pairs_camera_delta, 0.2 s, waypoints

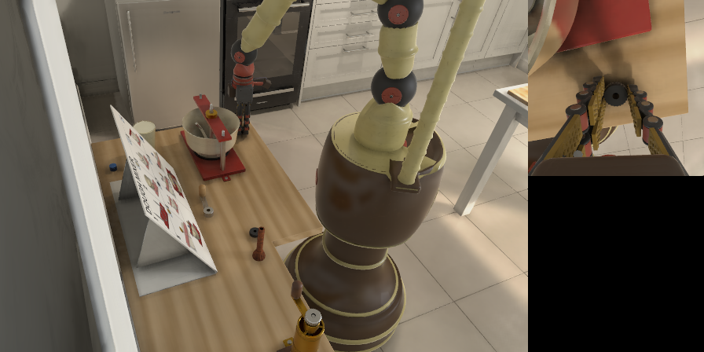R -81 -173 1540, -7 75 65, -24 -65 72, 28. Base. Camera 912, 7 -75 -66

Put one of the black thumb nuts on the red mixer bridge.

position x=+1 y=-12 z=-11 rotation rx=+0.1 ry=-0.7 rz=-0.7 grip=-28 | base forward=+0 left=+0 turn_left=+0.0
